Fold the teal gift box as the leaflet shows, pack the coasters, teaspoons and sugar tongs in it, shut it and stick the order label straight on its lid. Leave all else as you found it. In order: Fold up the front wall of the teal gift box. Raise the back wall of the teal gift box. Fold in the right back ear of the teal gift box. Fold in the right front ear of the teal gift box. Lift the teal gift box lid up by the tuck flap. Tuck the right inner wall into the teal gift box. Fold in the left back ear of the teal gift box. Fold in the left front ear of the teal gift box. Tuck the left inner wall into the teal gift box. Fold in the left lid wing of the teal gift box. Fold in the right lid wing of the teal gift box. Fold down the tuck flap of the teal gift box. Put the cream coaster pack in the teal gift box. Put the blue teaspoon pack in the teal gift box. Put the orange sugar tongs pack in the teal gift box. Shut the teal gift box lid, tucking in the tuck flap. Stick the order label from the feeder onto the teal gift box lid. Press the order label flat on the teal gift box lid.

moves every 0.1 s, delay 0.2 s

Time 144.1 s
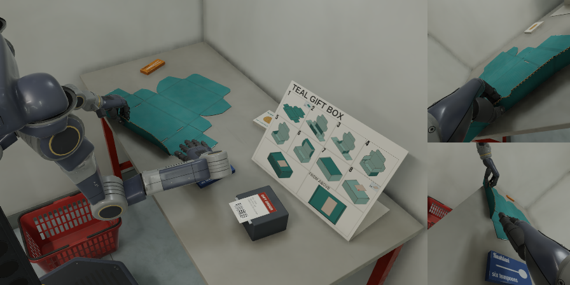C542 R482741481490597523463475589028t555604574i527641600m504653602r483645597l460623585e430707423 L415736542516597517431524431000t515459624i521446625m504447625r488449621l473450609e328704466

L487500497500505500500
L486501497500505500500
L486501497500505500500i499513495m500504498r500501500
L486500497499505500500
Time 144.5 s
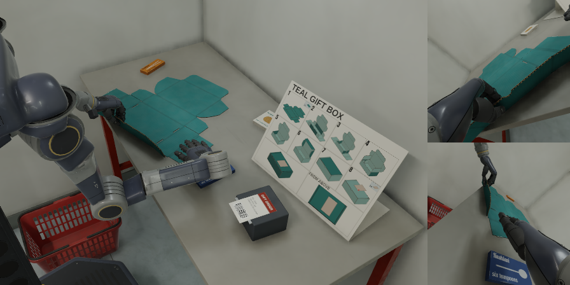C542 R482741481490597523463475589028t555604574i527641600m504653602r483645597l460623585e430707423 L410737541518597516427524436000t516459624i521446625m504447625r488449621l473450609e324701464

L487500496499506500500
L487500496500506500500
L486500496500506501500
L486500497500506501500i500515494r500501499
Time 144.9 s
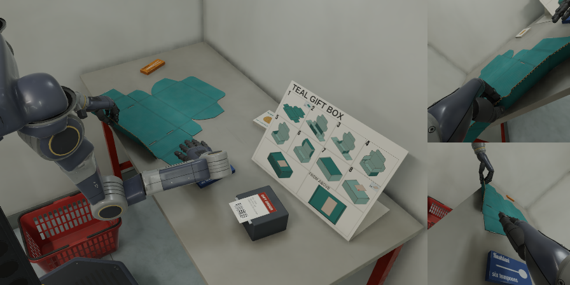C542 R482741481490597523463475589029t555604574i527641600m504653602r483645597l460623585e430707423 L404737539520597514421524444000t516459624i520445626m504447625r488450621l473450609e319699463

L486500496500506500500
L487500496500505500500t500479492
L488500496500505500500
L488500496500506500500
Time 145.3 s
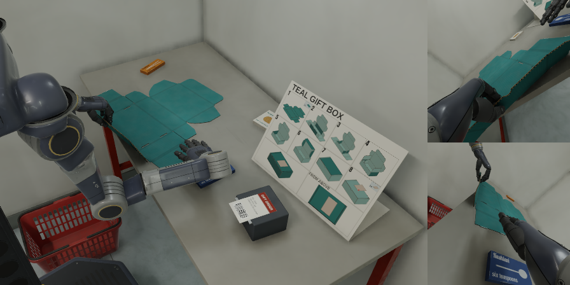C542 R482741481490597523463475589029t555604574i527641600m504653602r483645597l460623585e430707423 L399737538520597512417524450000t516459624i521445626m504447624r488450621l473450609e314696463

L489500496500505500500
L491500497500503500500
L494500498500502500500t499480491m501503499
hold
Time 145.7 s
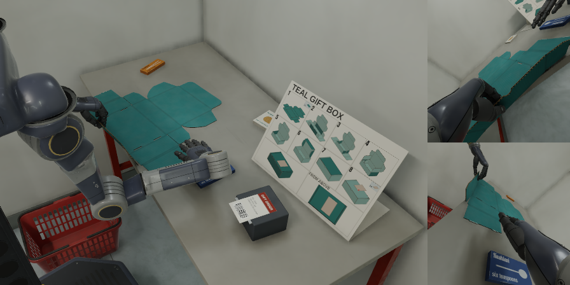C542 R482741481490597523463475589029t555604574i527641600m504653602r483645597l460623585e430707423 L395737537521597511414524456000t516458625i521444626m504447624r488450620l473450609e310693463

L499500499
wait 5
L499500499
hold
Ri500500499
hold
